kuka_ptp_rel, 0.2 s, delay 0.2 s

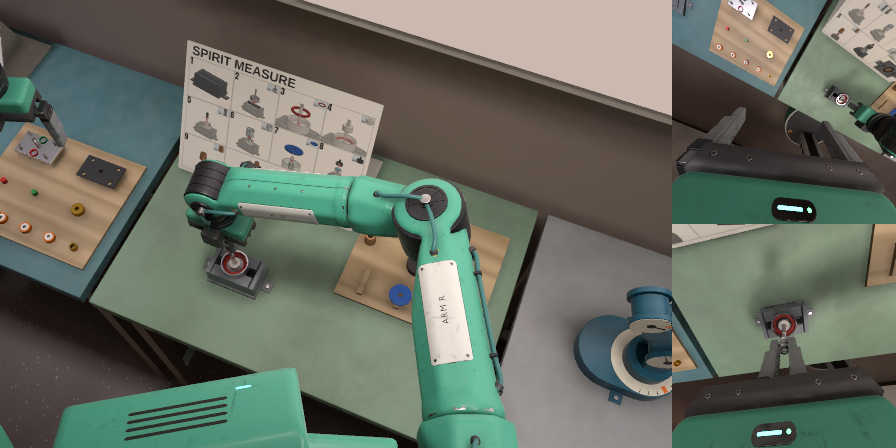R joints 84 -2 -105 74 -92 73 -83, 567 131 155, -1 0 -100, -33 -94 0, 13. L joints 103 61 -89 91 97 -101 31, 604 420 433, 1 -1 -100, 0 -100 1, 110. Torso joints 810. Base. Camera 30 -101 1326, 45 2 -89, 6 -100 0

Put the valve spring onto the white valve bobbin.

R: PTP_REL {A1 -1.03, A2 -0.32, A3 -0.56, A4 -0.92, A5 -0.62, A6 -0.76, A7 -0.31}
R: GRIP(8.6)
